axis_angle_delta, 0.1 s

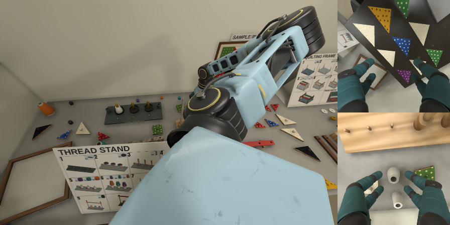R 154 -602 60, 0 0 -100, 89 46 0, 45, tips 18 -31 132, 19 30 132, -19 31 131, -19 -31 131. L 434 315 313, 0 0 -100, 13 99 0, 80, tips 18 48 131, 19 -48 131, -19 -49 131, -19 48 131. Base. Head -64 52. Camera 85 -68 633, 27 -55 -79, -90 -44 0

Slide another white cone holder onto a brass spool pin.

right position: 0.0 -0.2 -1.5; gripper: 4.3; thumb: 0.0 0.2 -0.1; index: 0.0 -0.2 -0.1; middle: 0.0 -0.2 -0.1; ring: 0.0 0.2 -0.1
left position: 0.0 0.0 0.0; gripper: 8.1; thumb: 0.0 0.0 0.0; index: 0.0 0.0 0.0; middle: 0.0 0.0 0.0; ring: 0.0 0.0 0.0
base: 0.0 0.0 0.0
